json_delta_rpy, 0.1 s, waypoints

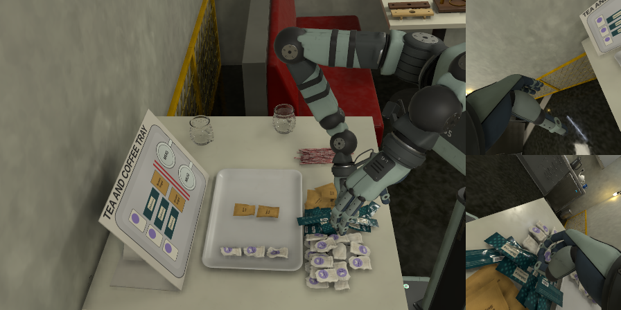R 265 -159 54, 0 0 -100, 44 90 0, 0, tips 13 34 90, 18 40 91, 5 38 54, -8 36 48. L 471 116 457, 0 0 -100, -100 0 0, 81, tips 13 10 103, 18 -89 104, 3 -89 105, -11 -90 102. Base. Camera 842 529 1065, -27 -70 -66, -91 42 -7

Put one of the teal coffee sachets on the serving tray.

{"right": {"position": {"x": 0.0, "y": 0.0, "z": -0.5}, "rotation": {"roll": -0.4, "pitch": 0.5, "yaw": 0.1}, "thumb": {"thumb_x": 1.5, "thumb_y": 3.8, "thumb_z": -1.9}, "index": {"index_x": -1.1, "index_y": -3.8, "index_z": -2.7}, "middle": {"middle_x": 0.0, "middle_y": -0.5, "middle_z": 0.2}, "ring": {"ring_x": 0.0, "ring_y": -0.7, "ring_z": 0.6}}, "left": {"position": {"x": -0.3, "y": -0.2, "z": 0.1}, "rotation": {"roll": 0.0, "pitch": -0.1, "yaw": 0.0}}, "base": {"forward": -0.2, "left": 0.0, "turn_left": 0.0}}
